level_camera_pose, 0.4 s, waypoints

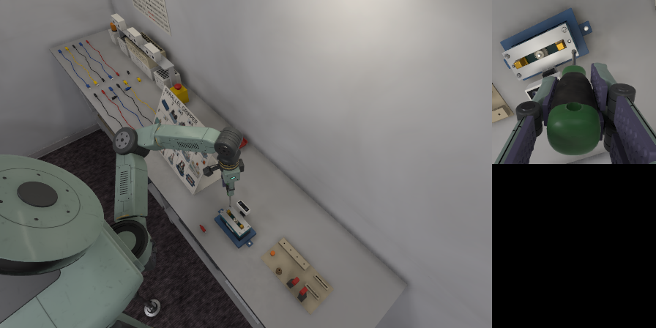R -32 869 535, 0 100 0, -29 0 96, 30. Base. Camera 1094, 2 81 59, 100 -3 0
R492717384500600500471500596030 B500500500

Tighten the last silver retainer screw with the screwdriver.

R492716384500600500480500598000
